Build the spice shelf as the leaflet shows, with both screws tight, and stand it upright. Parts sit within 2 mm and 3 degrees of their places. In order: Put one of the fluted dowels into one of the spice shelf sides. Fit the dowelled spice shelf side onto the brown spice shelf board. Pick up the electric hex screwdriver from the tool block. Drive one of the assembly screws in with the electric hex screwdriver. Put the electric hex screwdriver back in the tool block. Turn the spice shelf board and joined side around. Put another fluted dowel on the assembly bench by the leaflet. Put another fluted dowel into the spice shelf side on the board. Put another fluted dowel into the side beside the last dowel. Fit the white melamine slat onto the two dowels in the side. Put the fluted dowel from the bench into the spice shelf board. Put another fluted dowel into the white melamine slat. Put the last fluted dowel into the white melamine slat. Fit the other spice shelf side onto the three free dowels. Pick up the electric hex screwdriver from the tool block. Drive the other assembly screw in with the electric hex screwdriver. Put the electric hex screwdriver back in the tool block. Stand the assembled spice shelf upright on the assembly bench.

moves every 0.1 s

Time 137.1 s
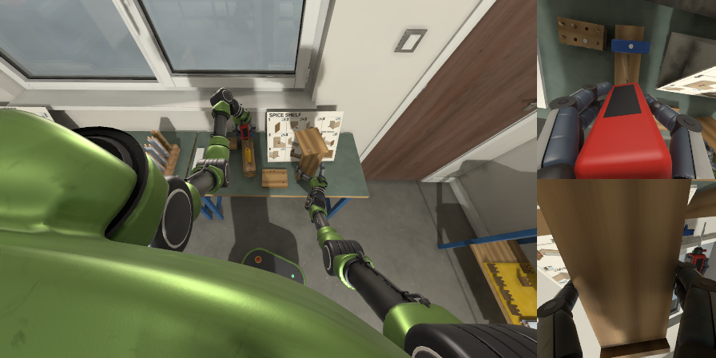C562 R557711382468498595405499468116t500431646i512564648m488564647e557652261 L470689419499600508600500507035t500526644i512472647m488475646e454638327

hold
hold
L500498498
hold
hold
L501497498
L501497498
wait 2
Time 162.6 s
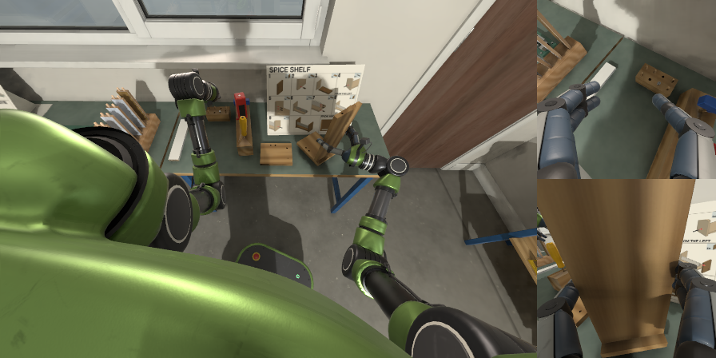C562 R566640371452504587587500549116t500432646i512564647m488564647e572653254 L433632409455573552585516550072t500545645i512456647m488456647e450649310

R500513498499503498500
R500511498
R500510498
hold
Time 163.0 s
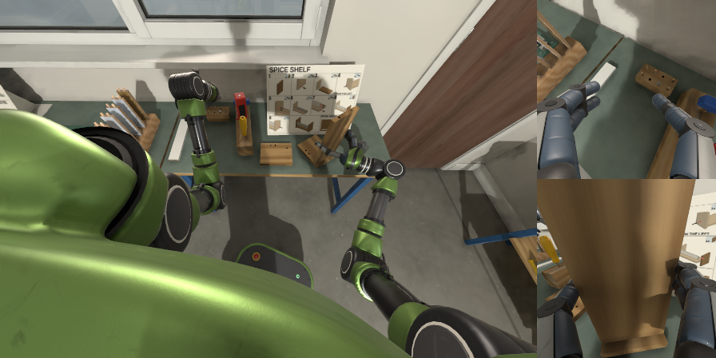C562 R566644371453505588588499547116t500432646i512564647m488564647e571654253 L433632409455573552585516550072t500545645i512456647m488456647e450649310

R500503499
R500500499
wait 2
R500500499t500522505i500480503m500481503 Lt500491500i500508500m500508500
Rt500499500i500500501m500500501 Lt500488500i500512500m500512500
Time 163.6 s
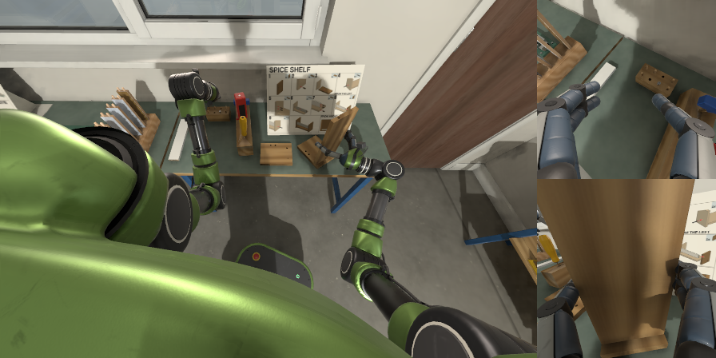C562 R566645371453505588588500547116t500432646i512565647m488565647e571654253 L433632409455573552585516550070t500544645i512457647m488457647e450649311

Rt500498500i500501500m500501500 Lt500488500i500512500m500512500
Rt500498500i500502500m500502500 Lt500488500i500512500m500512500
Rt500498501i500502501m500502501 Lt500488500i500512500m500512500
Rt500498501i500505501m500505501 Lt500488500i500512500m500512500
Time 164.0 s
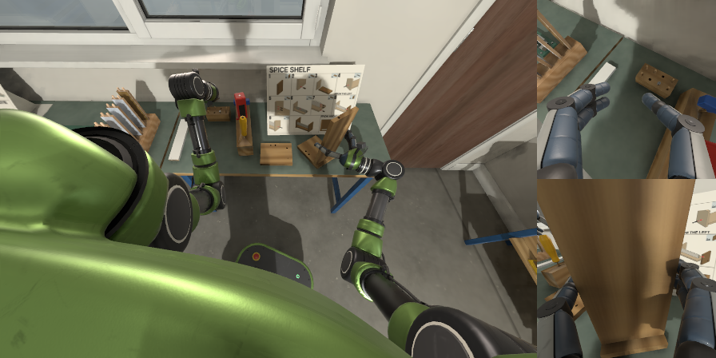C562 R566645371453505588588500547124t500427645i512569647m488569647e571654253 L433632409455573552585516550041t500529646i512471647m488471647e450649311

Rt500498500i500505500m500506500 Lt500488500i500513500m500513500
Rt500498500i500504499m500503499 Lt500495499i500504499m500504499
Ri500501499 Lt500483493i500514495m500514495
Lt500497499i500503499m500503499
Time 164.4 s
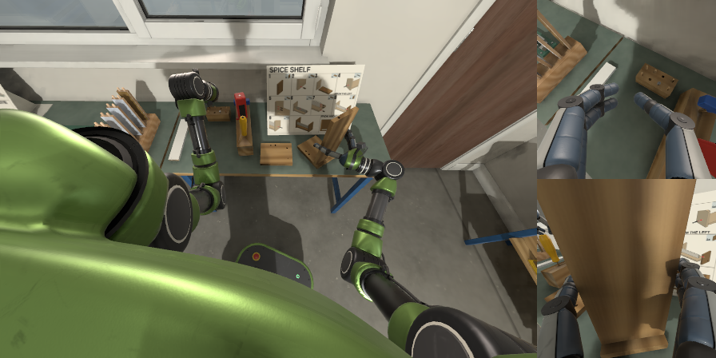C562 R566645371453505588588499547126t500424645i512574647m488573647e571654253 L433632409455573552585516550018t500517644i512482646m488482646e450649311

Lt500486495i500512497m500512497
Rm500501500 Lt500505503i500498502m500498502
Rt500501500 Lt500497500i500503500m500503500
Lt500508503i500495502m500495502
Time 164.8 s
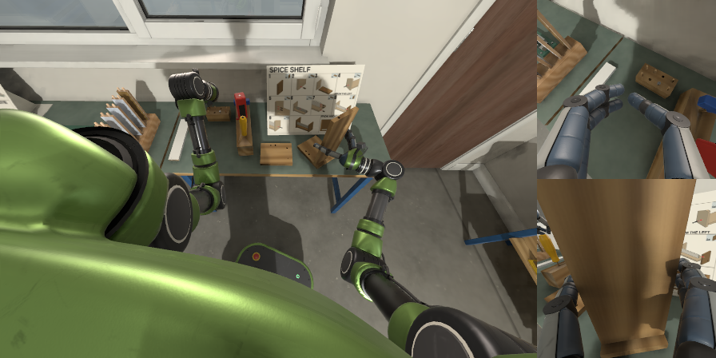C562 R566645371453505588588499547126t500424645i512574647m488574647e571654253 L433632409455573552585516550007t500512643i512488645m488488645e450649311

Rt500501500 Lt500505502
Rt500501500
R502499494 L501500499500503504500
R507498486 L501501501500508510500
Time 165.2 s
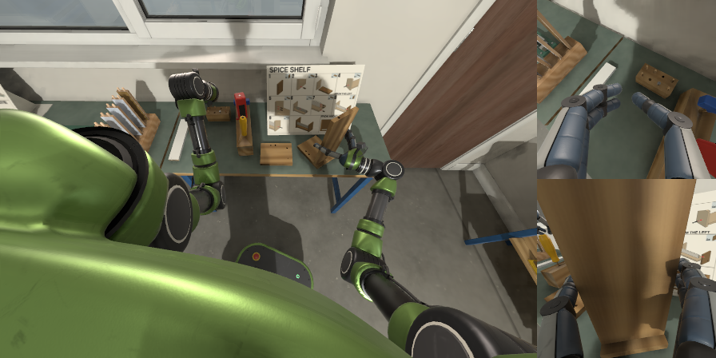C562 R566645371453505588588499547126t500425645i512574647m488574647e571654253 L433632409455572552585517550014t500516645i512485646m488485646e450649311

R512496477 L502504503500516519500
R516495471 L502506505500524528500
R516492469 L502508506499532535500
R514489471500500500500 L501510506499536539500
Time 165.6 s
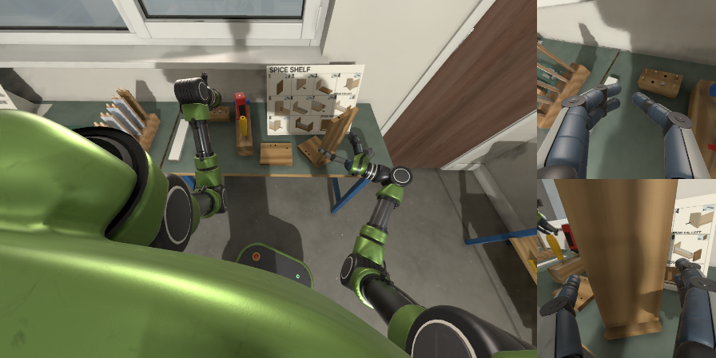C562 R570644363453505588588499547126t500425645i512574647m488574647e570655248 L433633411451560563587539531015t500516645i512485646m488484646e451651307

R510489478 L502511507499539540500
R506492486 L501511507500541540500
L501510507500542539500
R501498497 L500510507501543538500
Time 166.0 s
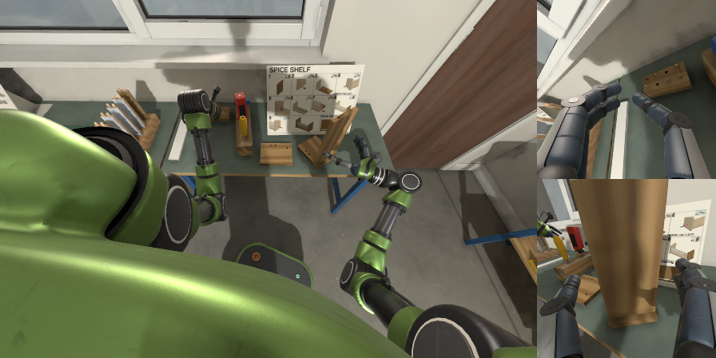C562 R573641358453505588588499547126t500425645i512574647m488574647e570656245 L433636415461540583567574496015t500516645i512485646m488484646e451654301

L500509508501543538500
L501509508502543538500
L500508509502543538500
L500508509502543537500
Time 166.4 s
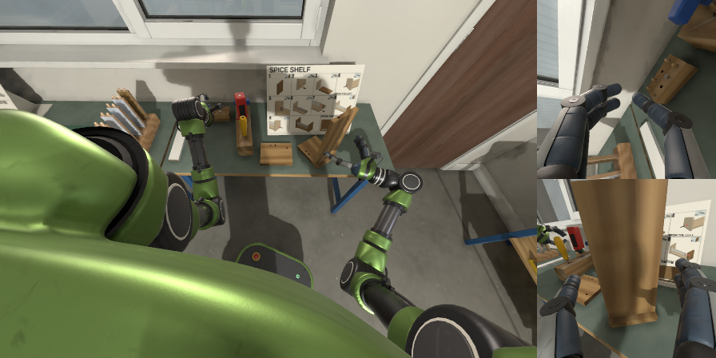C562 R573641358453505588588499547126t500425645i512574647m488574647e570656245 L434639418489528596524594476015t500516645i512485646m488484646e449655298

L500508510502543537500
L500508511502543537500
L500508512501543538500
L500508513500543538500
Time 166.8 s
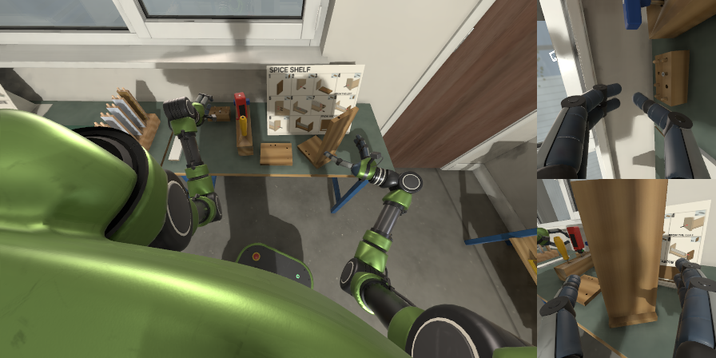C562 R573641358453505588588499547126t500425645i512574647m488574647e570656245 L435642422524528593473594479015t500516645i512485646m488484646e446653302

L500508514500543538500
L501508515499543538500
L502508515498543538500
L503508515496543538500
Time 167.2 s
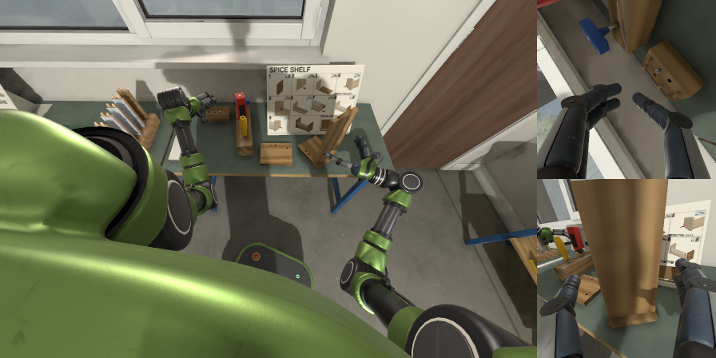C562 R573641358453505588588499547126t500425645i512574647m488574647e570656245 L437645427550544575433574501015t500516645i512485646m488484646e442648311

L505507515495543538500
L507507516494543538500
L510506516493543538500
L512506515491543538500
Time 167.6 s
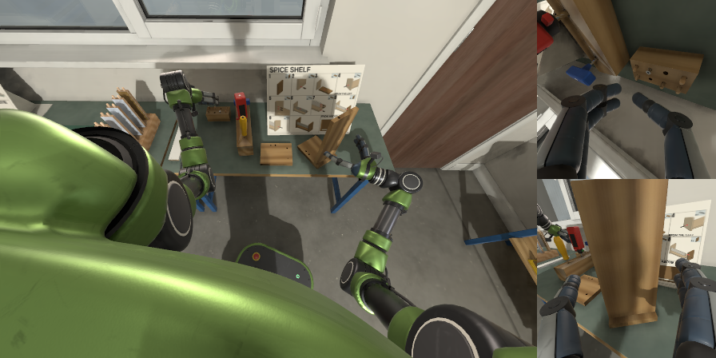C562 R573641358453505588588499547126t500425645i512574647m488574647e570656245 L439649431555570546417543535015t500516645i512485646m488484646e441640324

L514506514490543537500
L515506514489542537500
L515506513488541535500
L515505512488538532500
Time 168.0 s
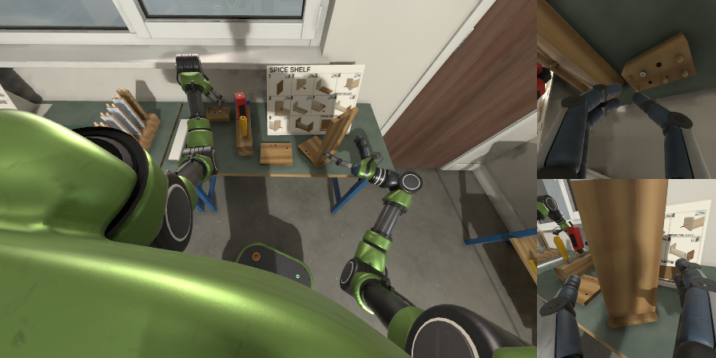C562 R573641358453505588588499547126t500425645i512574647m488574647e570656245 L443652435536592514430517569015t500516645i512485646m488484646e446630336

L513507510490532527500
L510510507493524520500
L507516504495516513500
L503523501
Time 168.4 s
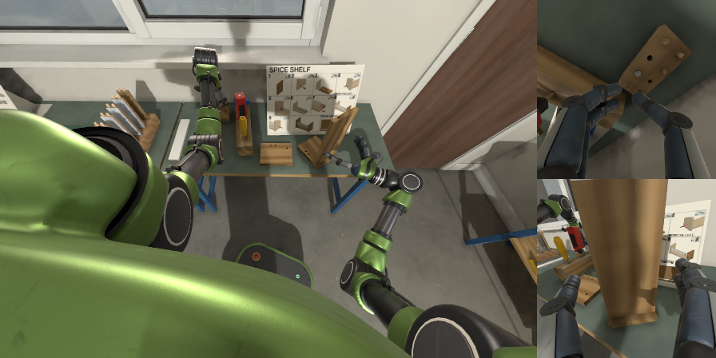C562 R573641357453505588588499547126t500425645i512574647m488574647e570656244 L445656437513599497450509586015t500516645i512485646m488484646e451624341

L502523499499504503500
hold
hold
L500501499
